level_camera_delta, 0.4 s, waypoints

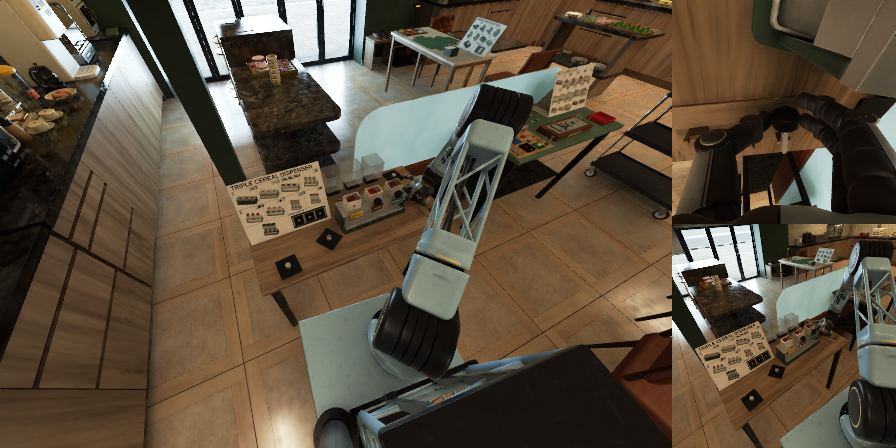R 432 900 854, -1 94 35, -57 -29 77, 35, tips 0 -28 175, 30 25 178, 0 31 178, -30 124 157. Base. Camera 937, 0 80 60, 100 0 0

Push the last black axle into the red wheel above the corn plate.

R499501500501500500482t500517494i500488496m500481495r500488510 B500500500
